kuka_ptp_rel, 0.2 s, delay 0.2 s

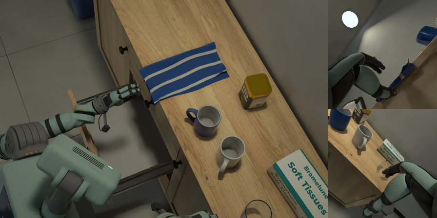R joints 125 83 -68 137 -128 108 -131, 469 -162 951, 0 0 -100, 100 0 0, 81, tips 13 -10 103, 18 89 104, 3 90 105. L joints -2 23 12 122 15 23 -6, 506 348 794, 99 0 -13, -13 9 -99, 49, tips 13 -8 105, 18 -70 105, 4 -70 105. Torso joints 79. Camera 208 -305 2200, 23 36 -90, 91 -40 8

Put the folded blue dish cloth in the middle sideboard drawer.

R: PTP_REL {A1 0.06, A2 0.01, A3 0.04, A4 0.07, A5 0.02, A6 0.06, A7 0.04}
L: PTP_REL {A1 4.74, A2 -0.83, A3 -1.02, A4 -6.46, A5 -3.18, A6 8.60, A7 -2.03}
L: GRIP(43.4)
L: SET_thumb({thumb_x -0.8, thumb_y 10.8, thumb_z 0.9})
L: SET_index({index_x 0.0, index_y -4.5, index_z 0.0})
L: SET_middle({middle_x 0.0, middle_y -1.9, middle_z 0.0})
